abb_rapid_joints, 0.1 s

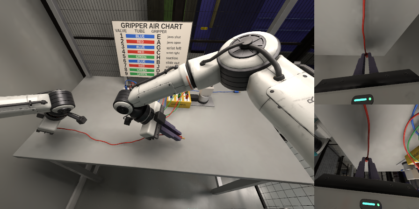R joints 100 -9 -120 82 107 -105 11, 371 -93 926, -9 -70 -71, 97 -23 11, 13. L joints 98 58 -121 109 55 -99 -32, 434 480 914, 7 71 -71, -99 -1 -11, 13. Torso joints 388. Camera 150 -2 1356, 68 -2 -73, -3 -100 0
T_ROB_R: MoveAbsJ [99.6,-9.2,-120.1,82.2,107.0,-105.3,10.7], vmax, fine, tool0;
T_ROB_R: g_MoveTo 12.5;
T_ROB_L: MoveAbsJ [97.6,58.2,-121.5,108.9,54.9,-98.9,-31.5], vmax, fine, tool0;
T_ROB_L: g_MoveTo 12.6;
Set_torso [387.6];

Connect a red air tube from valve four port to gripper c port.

T_ROB_R: MoveAbsJ [103.8,-4.1,-118.2,85.3,107.2,-102.8,15.4], vmax, fine, tool0;
T_ROB_R: g_MoveTo 0.0;
T_ROB_L: MoveAbsJ [99.1,57.4,-116.9,107.6,60.5,-98.8,-27.7], vmax, fine, tool0;
T_ROB_L: g_MoveTo 0.0;
Set_torso [389.8];
